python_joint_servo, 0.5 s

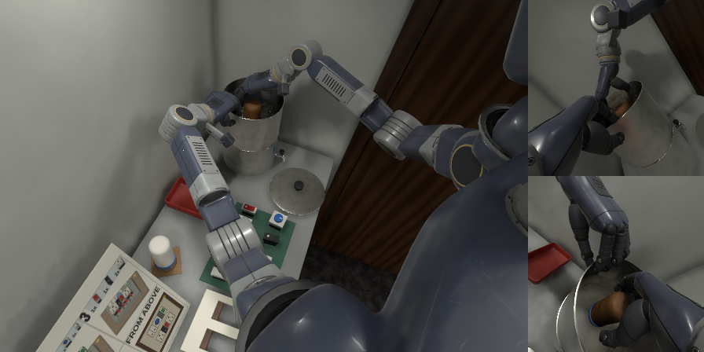R joints 33 53 -48 62 54 -68 -27, 640 -215 949, 0 0 -100, 82 57 0, 73, tips 15 3 124, 21 91 125, 4 91 125, -12 91 121, -27 91 108. L joints -21 50 12 43 50 -63 -73, 626 -128 970, 15 -44 -89, -28 84 -46, 0, tips 16 -39 124, 22 -54 125, 5 -55 124, -12 -65 120, -26 -77 108. Torso joints 653. Base. Camera 100 284 1638, 40 -43 -81, -64 -76 9
right.servo_j([0.578, 0.931, -0.842, 1.090, 0.939, -1.185, -0.472])
right.gripper.move(0.073)
right.move_thumb(0.015, 0.003, 0.124)
right.move_index(0.021, 0.091, 0.125)
right.move_middle(0.004, 0.091, 0.125)
right.move_ring(-0.012, 0.091, 0.121)
right.move_little(-0.027, 0.091, 0.108)
left.servo_j([-0.371, 0.880, 0.216, 0.754, 0.874, -1.104, -1.268])
left.gripper.move(0.000)
left.move_thumb(0.016, -0.039, 0.124)
left.move_index(0.022, -0.054, 0.125)
left.move_middle(0.005, -0.055, 0.124)
left.move_ring(-0.012, -0.065, 0.120)
left.move_little(-0.026, -0.077, 0.108)
torso.move(0.653)
base.move(0.000, 0.000, 0.000)

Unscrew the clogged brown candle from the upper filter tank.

right.servo_j([0.556, 0.864, -0.858, 1.221, 0.604, -1.174, 0.048])
right.move_index(0.021, 0.092, 0.126)
right.move_ring(-0.012, 0.092, 0.122)
right.move_little(-0.027, 0.093, 0.108)
left.servo_j([-0.371, 0.878, 0.220, 0.754, 0.878, -1.099, -1.267])
left.move_thumb(0.019, -0.062, 0.114)
left.move_index(0.021, -0.045, 0.122)
left.move_middle(0.005, -0.042, 0.117)
left.move_ring(-0.012, -0.062, 0.119)
left.move_little(-0.027, -0.074, 0.109)
